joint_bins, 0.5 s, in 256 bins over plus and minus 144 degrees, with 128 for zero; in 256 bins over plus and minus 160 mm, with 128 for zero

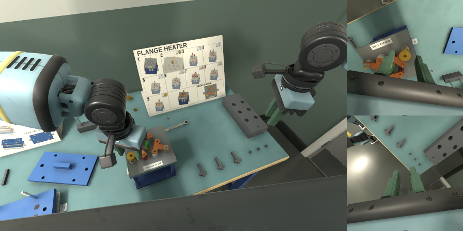R joints 118 68 -103 123 95 -88 -20, 379 -321 252, 0 -1 -100, 96 -29 0, 23. L joints 116 27 -113 121 92 -70 -110, 353 89 179, -1 0 -100, 36 93 0, 44. Torso joints 493. Base. Head -7 50. Camera 123 -9 612, 63 -8 -77, -12 -99 0

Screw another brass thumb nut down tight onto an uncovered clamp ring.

128 128 128 128 128 128 128 53 129 129 128 122 131 128 155 102 129 128 128 128 128 128
